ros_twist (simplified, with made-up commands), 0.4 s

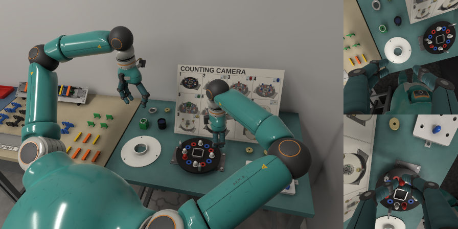R 523 -129 94, 0 -1 -100, -79 -62 0, 5, tips 0 -12 145, 12 10 146, -12 10 146. L 416 140 261, 0 0 -100, 0 -100 0, 52, tips 0 35 146, 12 -34 147, -12 -34 147. Base. Camera -59 -406 789, 59 48 -65, 57 -82 -9

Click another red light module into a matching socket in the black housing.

right_twist: {linear: {x: -0.009, y: 0.213, z: -0.050}, angular: {x: 0.01, y: -0.01, z: -0.21}}
right_gripper: {position: 0.000}
right_thumb: {thumb_x: 0.000, thumb_y: 0.000, thumb_z: 0.000}
right_index: {index_x: 0.000, index_y: 0.000, index_z: 0.000}
right_middle: {middle_x: 0.000, middle_y: 0.000, middle_z: 0.000}
left_twist: {linear: {x: 0.000, y: 0.000, z: 0.000}, angular: {x: 0.00, y: 0.00, z: 0.00}}
left_gripper: {position: 0.052}
left_thumb: {thumb_x: 0.000, thumb_y: 0.000, thumb_z: 0.000}
left_index: {index_x: 0.000, index_y: 0.000, index_z: 0.000}
left_middle: {middle_x: 0.000, middle_y: 0.000, middle_z: 0.000}
cmd_vel: {linear: {x: 0.000, y: 0.000}, angular: {z: 0.000}}
